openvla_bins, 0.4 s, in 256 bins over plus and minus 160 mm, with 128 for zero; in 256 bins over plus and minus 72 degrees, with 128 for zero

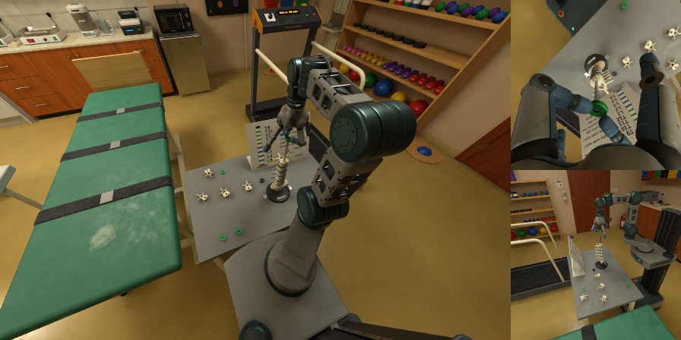R 133 -116 684, 0 62 78, -45 -70 56, 20, tips 0 -20 127, 102 0 154, 0 19 126, -102 0 154. Base. Head -22 52. Camera 859, 0 -62 -78

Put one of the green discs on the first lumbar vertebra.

128 130 131 128 128 128 9 128 128 128 128 128 128 128 128 128 128 128 128 128 128 128 128 128
